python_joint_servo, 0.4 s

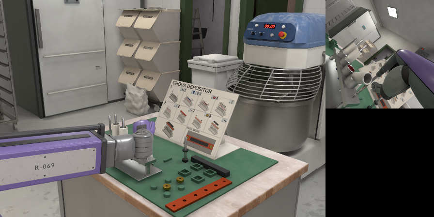R joints 9 83 12 82 -55 -102, 676 92 1082, 55 42 -72, 38 64 66, 2, tips 15 33 122, 16 63 122, 6 36 87, -8 32 78, -18 32 70. Torso joints 712. Base. Camera -36 -784 1550, 65 70 -30, 74 -68 0
arm.servo_j([0.151, 1.457, 0.012, 1.435, -0.962, -1.788])
arm.gripper.move(0.002)
arm.move_thumb(0.015, 0.033, 0.122)
arm.move_index(0.016, 0.063, 0.122)
arm.move_middle(0.006, 0.036, 0.087)
arm.move_ring(-0.008, 0.032, 0.078)
arm.move_little(-0.018, 0.032, 0.070)
torso.move(0.712)
base.move(0.000, 0.000, 0.000)

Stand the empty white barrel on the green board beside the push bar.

arm.servo_j([0.139, 1.407, 0.021, 1.518, -0.973, -1.907])
arm.move_thumb(0.015, 0.032, 0.122)
arm.move_index(0.016, 0.063, 0.123)
arm.move_middle(0.006, 0.036, 0.086)
arm.move_ring(-0.008, 0.031, 0.077)
arm.move_little(-0.018, 0.033, 0.070)
